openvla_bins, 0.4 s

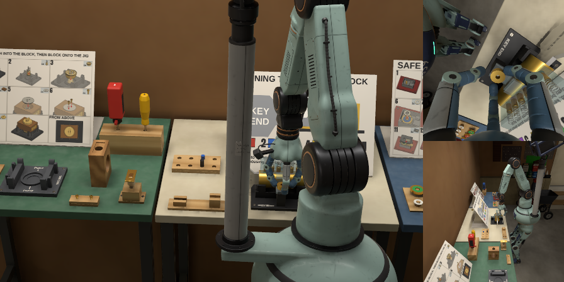R 198 120 1868, -1 90 44, 5 -44 90, 36, tips 0 -25 147, 24 15 148, -21 12 147. Base. Camera 1163, 1 -85 -53

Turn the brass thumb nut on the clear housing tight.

123 128 129 128 128 128 60 128 128 128 130 125 128 128 128 128 128 128 128
